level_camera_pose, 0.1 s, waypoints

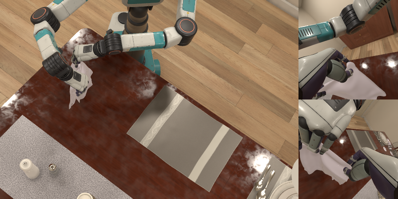R -152 1350 646, -22 98 0, 98 22 0, 0, tips 18 47 120, 21 62 122, 4 54 123, -13 54 120, -28 56 107. L -146 1351 781, -21 98 0, 98 21 -1, 7, tips 17 -44 121, 21 -80 124, 4 -52 125, -13 -61 120, -28 -62 108. Camera 1557, 11 91 40, 99 -12 0
R462838411478598500598522500000t500500500i500500500m500500500r500500500l500500500 L463838445479598500598521499007t500500500i500500500m500500500r500500500l500500500

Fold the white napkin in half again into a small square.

R462837411478598500598522500000t498505497i500497500m500499499r500501500 L463838445479598500598521499000t499494497m501507496r500499500
